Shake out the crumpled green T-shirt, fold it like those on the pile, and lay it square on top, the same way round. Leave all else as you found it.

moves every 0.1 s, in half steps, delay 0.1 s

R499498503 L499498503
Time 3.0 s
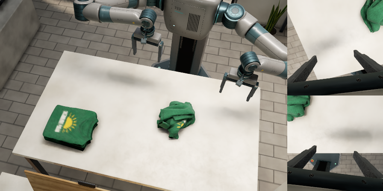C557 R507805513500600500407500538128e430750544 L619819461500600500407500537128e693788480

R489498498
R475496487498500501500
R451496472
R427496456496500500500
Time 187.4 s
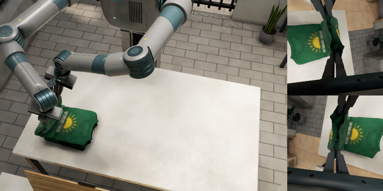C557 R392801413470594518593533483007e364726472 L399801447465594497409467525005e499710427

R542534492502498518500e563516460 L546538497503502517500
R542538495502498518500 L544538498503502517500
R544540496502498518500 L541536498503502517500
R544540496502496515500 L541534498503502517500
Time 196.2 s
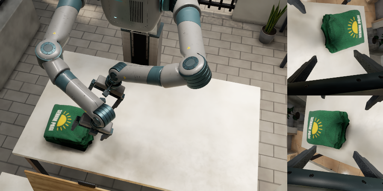C557 R438806401464592516591538483128e405728452 L447807442459591498411461524128e545708416

R426458518491502470500 L436470541492498469500
R423464520492502472500 L432472538494498471500
R421468521493502474500 L430476539495496473500
R422474519491502475500 L430480539494496475500
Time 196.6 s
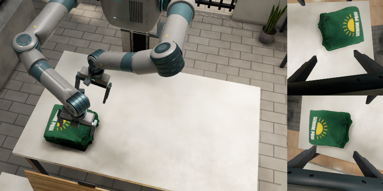C557 R426799404481598511596521480128e383725460 L437802448477597493405479524128e521697421

R420480520492502477500e402502562 L429486540495498477500
R423486520493502478500e414504559 L429488540496498479500
R436490519495502482500e434506549 L437490535497498483500
R452496514496502486500e452506537 L452494528497498488500
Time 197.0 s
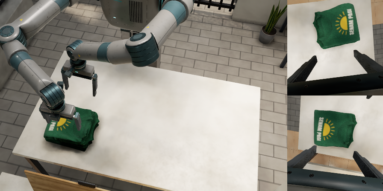C557 R413796407495600506597506478128e366724471 L425800455491599490403494523128e500694430

R475498509 L471496518497500492500
R490498504 L489496509498500497500
hold
L503498501
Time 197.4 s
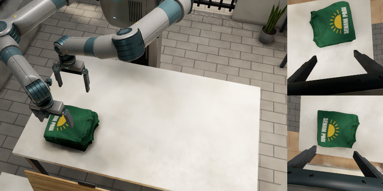C557 R406795409502600504597499477128e359725477 L418799459498599489403500522128e490695435

hold
hold
hold
hold
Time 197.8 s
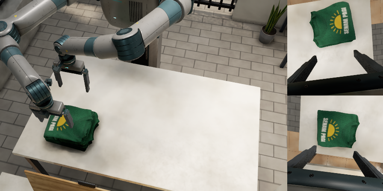C557 R406795408502600504597499477128e359725477 L418799459498599488403500522128e490695435

R507498500 L504498500
hold
hold
hold
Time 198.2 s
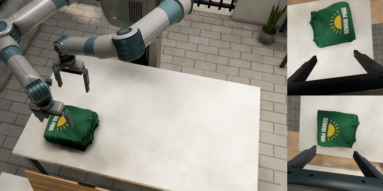C557 R406795408502600504597499477128e359725477 L418799458498599488403500522128e490695435

L504498502
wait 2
R494504506504500500497 L499504491497500502497
R486512511509500499500 L492510479494500502500e490506504
R476526518517500497497 L483522466489500502497e481514507
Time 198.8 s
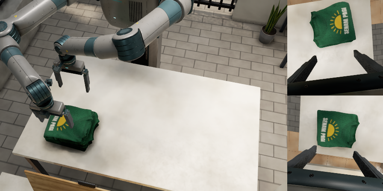C557 R406795408502600505597499477125e359725477 L418799458497599488403500522125e490695435

R469536522521500496500 L475530457485500502500
R468546525525500494497 L472540452482500505497e477540505
R474552526526500496500 L472544449480500506500e485558498
R484558524523500495497 L478548450482500505497e492578491
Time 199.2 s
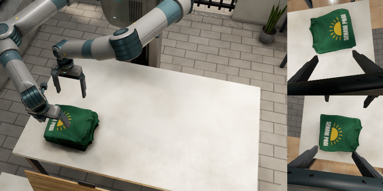C557 R401801411504599516597499477119e360728476 L414804451496598481403501522119e487698436

R493560519519500497500 L483552454484500505500e495586489
R499562517513500499497 L484556460490500504497
R503562517 L486558466494500502500
R505556516503500501497 L489552476497500502497
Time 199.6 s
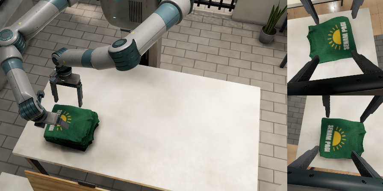C557 R399811415507596528597499477113e363734474 L410813443494596473402500522113e486710435

R503544512500500500500 L493540485e499552498
R503526508498500501497 L498524494498500501497
hold
R504500502500500500497 L503502501500500500497
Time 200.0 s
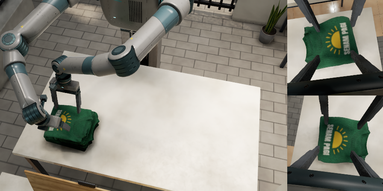C557 R399820417507595529597500477107e363739475 L409821440494596472402500522107e485718435

hold
R501498502500500500497 L503498501500500500497
R501498502
R501498502500500500497 L503498501500500500497
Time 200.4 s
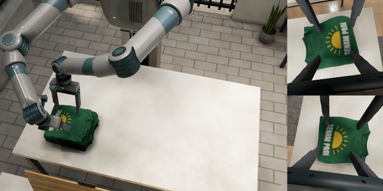C557 R400820417507596529597500477101e364739475 L409821440494596472402500522101e485719435

R504500502
R503502501500500500497 L504502502500500500497
R506506501 L504506502
R504508502498500501497 L504512502498500501497
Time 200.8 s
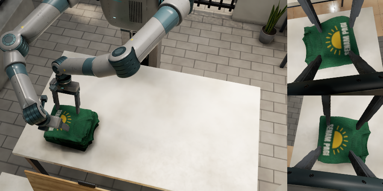C557 R400821417507595529597500477095e364740475 L409822440494596472402500522095e485719435

R504510502 L501512502
R504512502500500500497 L501514502500500500497
R504514502 L503512501e502528499
R504516502500500500497 L504512500500500500497e505532497
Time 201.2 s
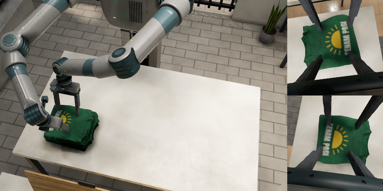C557 R400822417507596528597500477089e364741475 L409824440494596471402500522089e485721435

R504514502e508508495 L504512500e510532496
R504512502500500500497 L503512501501500502497e510532496
R504510502 L501512502e506528498
R502512503500500500497 L501512502498500501497
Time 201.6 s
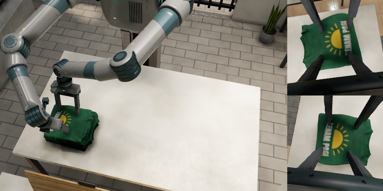C557 R400825416507596529597499477083e364742475 L409826440494596472402500522083e486725434

R501512502 L502512503
R500510500498500501497 L501510502498500501497
R501510502 L503512501500500500500
R501512502500500500497 L503514501500500500497
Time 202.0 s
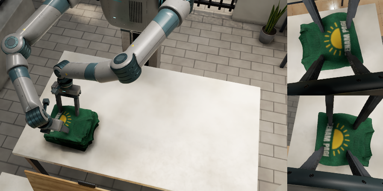C557 R400828417507596529597499477077e365743475 L409829440494596471402500522077e486728435

R502512503500500500500 L504514502
R502514503500500500497 L504512502500500500497
R502514503 L503512501
R503514501500500500497 L503514501500500500497
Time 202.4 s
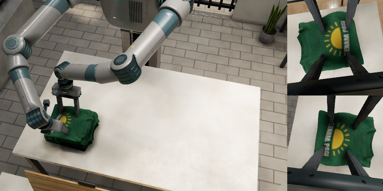C557 R400830417507596529597499477071e365744475 L409831440493596471402500522071e486730435

R503512501 L504516502
R503494501500500500497 L504496502500500500497
R501492502
R501492502500500500497 L503496501500500500497
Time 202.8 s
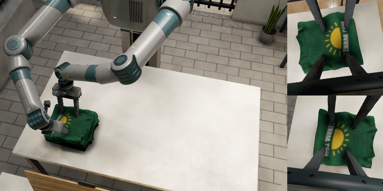C557 R400831417507596529597499477065e366745475 L409832440493595471402499522066e486731435

L503498501
R501496502500500500497 L503498501499500498497
hold
R501498502498500501497 L503498501500500500497
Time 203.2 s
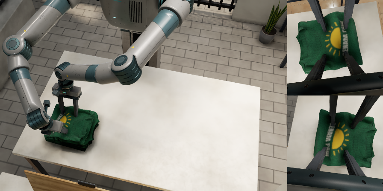C557 R400831417507595529597499477060e366745475 L409831440493596471402499522060e486730435

L503500501500500500500
R503498501500500500497 L504498500500500500497
hold
R504498502500500500497 L503498501500500500497
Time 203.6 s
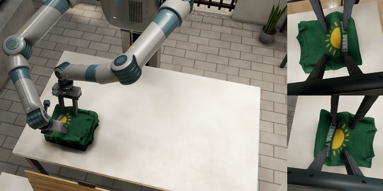C557 R400831417507596528597500477054e365745475 L409831440493596471403500522055e486730435

hold
R502500503500500500497 L503500501500500500497
hold
R503498501500500500516 L504500502500500500515
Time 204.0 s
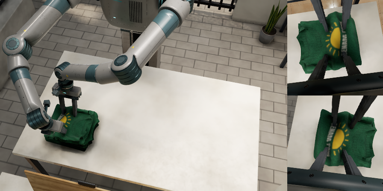C557 R400831417507596528597499477048e365745475 L409831440493596471403500522049e486730435

hold
hold
hold
hold
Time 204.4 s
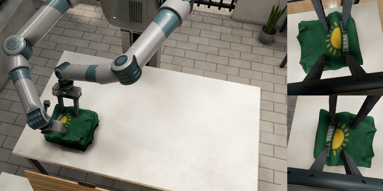C557 R400831417507596529597499477048e366745475 L409831440493596471403500522064e486730435

hold
hold
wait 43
R501498502500500500512 L503498501500500500512
hold
